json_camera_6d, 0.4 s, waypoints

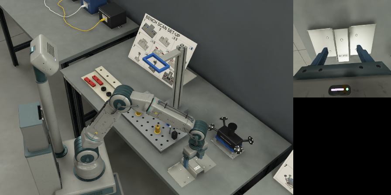R 219 299 1752, -2 71 71, 81 -40 42, 82. Base. Camera 1504, 2 -71 -70
{"arm": {"position": [0.219, 0.299, 1.752], "rotation": [-0.583, -0.581, 0.568, 0.812, -0.403, 0.422], "gripper": 0.082}, "base": [0.000, 0.000, 0.000]}

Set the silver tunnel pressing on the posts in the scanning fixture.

{"arm": {"position": [0.220, 0.328, 1.780], "rotation": [-0.583, -0.581, 0.568, 0.812, -0.403, 0.422], "gripper": 0.082}, "base": [0.000, 0.000, 0.000]}
